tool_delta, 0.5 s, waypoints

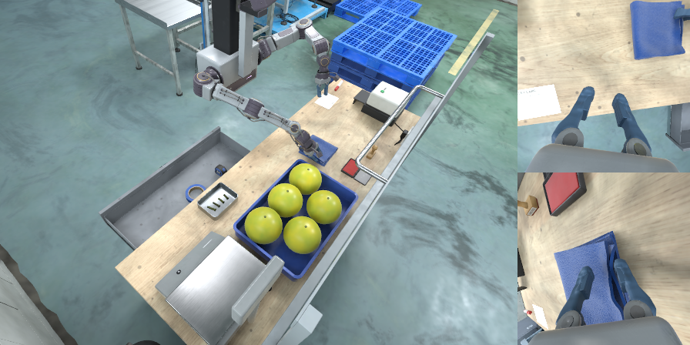R 393 1130 1014, 61 79 8, -53 47 -71, 30. L 426 972 1333, 18 94 -30, -86 0 -51, 27. Base. Camera 2069, 6 79 62, 100 -7 0

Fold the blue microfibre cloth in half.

R496500506477516487497 L500500500 B500500500
